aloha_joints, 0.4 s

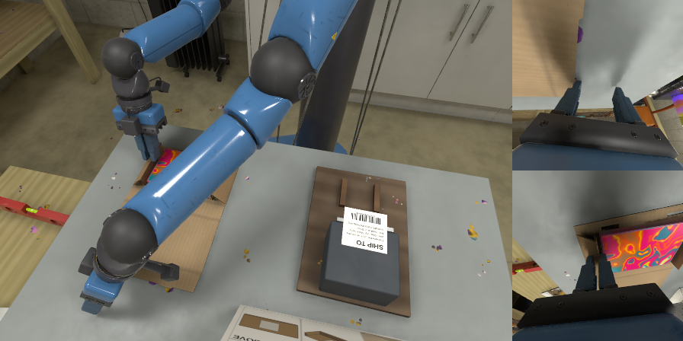R joints -25 11 88 7 -85 -13, 498 9 822, 17 21 -96, -62 78 6, 11. L joints 7 33 45 23 -53 -66, 714 224 804, 48 -26 -84, 71 68 19, 58. Torso joints 708. Base. Camera 573 532 1385, -34 -47 -81, -79 62 -3
[0.125, 0.583, 0.789, 0.402, -0.932, -1.155, 0.62, -0.438, 0.185, 1.543, 0.117, -1.489, -0.224, 0.12, 0.708, 0.000, 0.000, 0.000]

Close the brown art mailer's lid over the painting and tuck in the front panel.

[0.119, 0.577, 0.813, 0.397, -0.960, -1.139, 0.64, -0.436, 0.187, 1.504, 0.132, -1.456, -0.227, 0.08, 0.707, 0.000, 0.000, 0.000]
